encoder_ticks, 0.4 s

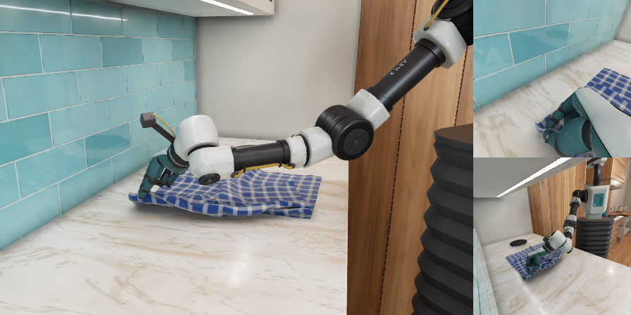R joints 36 17 50 -33 -66 119, 595 -527 49, 52 -19 -83, -29 -96 3, 0, tips 15 41 123, 16 55 124, 7 45 63, -10 43 56, -22 42 51. Torso joints 459. Camera 825 321 376, -47 -84 -27, -87 49 0
2461,2241,2615,1669,1294,3401,0,15,41,123,16,55,124,7,45,63,-10,43,56,-22,42,51,459

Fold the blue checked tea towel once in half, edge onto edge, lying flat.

2468,2225,2586,1642,1343,3412,0,17,56,117,19,39,117,7,45,63,-10,43,56,-21,41,51,459
